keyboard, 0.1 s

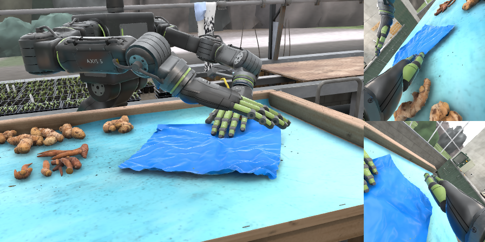R 82 228 569, 21 98 -4, 97 -21 -14, 30, tips 55 104 74, 26 144 97, 4 153 102, -18 145 97, -40 123 85. L 115 310 811, -6 99 -16, 42 17 89, 30, tips 55 -104 74, 27 -144 97, 4 -153 102, -18 -145 98, -40 -123 85. Camera 1181, -1 31 95, 100 5 0

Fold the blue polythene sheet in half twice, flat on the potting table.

R> a6 f14 s3 e2 l1 x1 L> x15
